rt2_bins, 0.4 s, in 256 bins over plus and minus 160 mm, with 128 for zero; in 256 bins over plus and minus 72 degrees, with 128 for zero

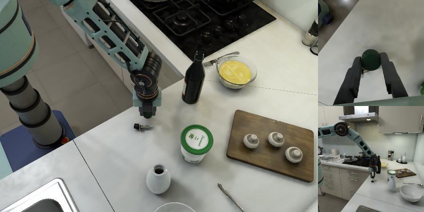R 352 -576 26, 0 0 -100, 84 -55 0, 30. Camera 95 -973 794, 34 44 -83, 82 -58 3

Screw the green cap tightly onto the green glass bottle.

0 145 127 195 128 128 131 255
